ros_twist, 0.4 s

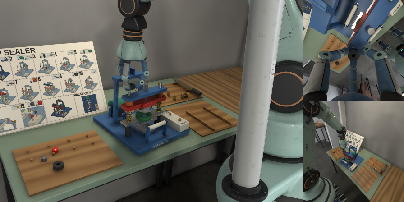R 396 168 217, 1 0 -100, -99 -14 -1, 26, tips 0 -21 146, 18 10 146, -18 10 146. Base. Camera -324 650 571, 71 -57 -43, -60 -80 7

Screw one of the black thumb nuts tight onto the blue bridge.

twist: {linear: {x: 0.000, y: 0.000, z: -0.005}, angular: {x: 0.00, y: 0.00, z: 0.00}}
gripper: {position: 0.011}
thumb: {thumb_x: 0.000, thumb_y: 0.000, thumb_z: 0.000}
index: {index_x: 0.000, index_y: 0.000, index_z: 0.000}
middle: {middle_x: 0.000, middle_y: 0.000, middle_z: 0.000}
cmd_vel: {linear: {x: 0.000, y: 0.000}, angular: {z: 0.000}}
